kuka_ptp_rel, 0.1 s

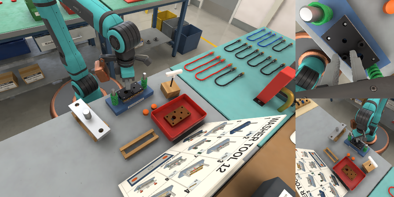R joints -19 -17 119 0 78 128, 452 136 77, 0 0 -100, 95 -32 -1, 21. Camera 892 -63 575, -51 37 -77, 52 85 6

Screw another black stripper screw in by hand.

PTP_REL {A1 0.03, A2 0.02, A3 -0.02, A4 0.01, A5 0.03, A6 -6.63}
